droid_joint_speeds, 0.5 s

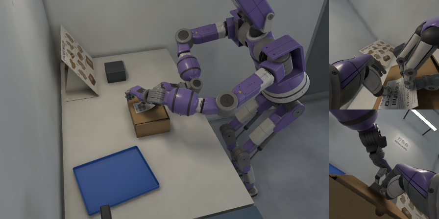R joints 109 16 -116 102 -19 -91 114, 608 24 114, 82 1 -58, 57 4 82, 0, tips 15 42 123, 21 53 124, 5 53 123, -12 51 121. L joints 96 22 -61 58 102 -43 -47, 696 5 109, 22 -37 -91, -47 78 -43, 41, tips 15 -20 124, 21 -75 126, 4 -76 126, -12 -76 121. Torso joints 382. Base. Camera 855 1210 1063, -19 -74 -64, -97 25 0

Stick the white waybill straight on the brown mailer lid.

[0.00, 0.00, 0.00, 0.00, 0.00, 0.00, 0.00, 0.96, 0.000, -0.015, 0.002, 0.002, 0.013, 0.003, 0.001, 0.015, 0.003, 0.000, 0.010, 0.000, 0.00, 0.00, 0.00, 0.00, 0.00, 0.00, 0.00, 0.52, 0.000, 0.005, 0.002, 0.000, 0.000, 0.000, 0.000, 0.000, 0.000, 0.000, 0.000, 0.000, 0.000, 0.000, 0.000, 0.000]
